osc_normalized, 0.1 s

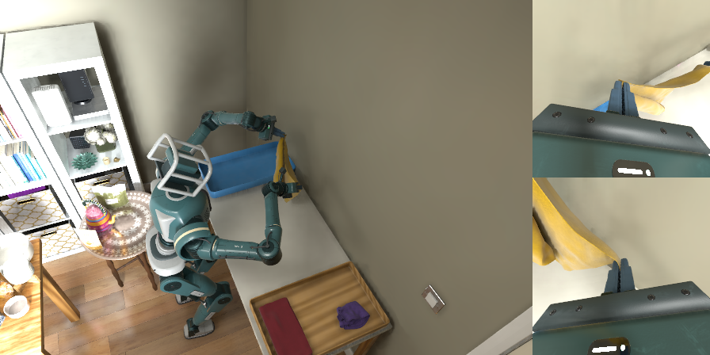R 588 -68 1120, 84 24 -49, 52 -61 60, 2. L 575 147 1283, 80 -6 -59, -45 -71 -54, 2. Base. Camera -37 -1085 2451, 27 62 -73, 93 -36 4

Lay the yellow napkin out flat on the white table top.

[0.010, -0.033, 0.017, -0.086, -0.005, 0.005, 1.00, 0.015, 0.002, -0.031, 0.084, 0.004, -0.070, 1.00, 0.000, 0.000, 0.000]
